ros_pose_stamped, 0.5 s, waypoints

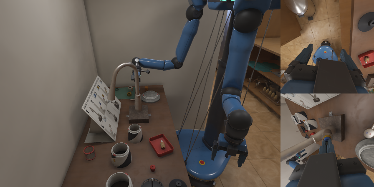R 518 -184 163, 20 68 -71, -20 -68 -71, 7. L 331 521 146, 0 0 -100, 78 -62 0, 94. Base. Camera 803 867 780, -24 -82 -51, -95 30 -4
right_pose: {position: {x: 0.5185, y: -0.1842, z: 0.1627}, orientation: {x: -0.915, y: 0.130, z: -0.054, w: 0.379}}
right_gripper: {position: 0.0068}
left_pose: {position: {x: 0.3313, y: 0.5206, z: 0.1458}, orientation: {x: -0.901, y: -0.435, z: 0.001, w: 0.000}}
left_gripper: {position: 0.0940}
base: {forward: 0.0000, left: 0.0000, turn_left: 0.000}

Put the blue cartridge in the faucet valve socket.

right_pose: {position: {x: 0.5171, y: -0.1896, z: 0.1668}, orientation: {x: -0.915, y: 0.130, z: -0.055, w: 0.379}}
right_gripper: {position: 0.0000}
left_pose: {position: {x: 0.3313, y: 0.5205, z: 0.1458}, orientation: {x: -0.901, y: -0.435, z: 0.001, w: 0.000}}
base: {forward: 0.0000, left: 0.0001, turn_left: 0.001}
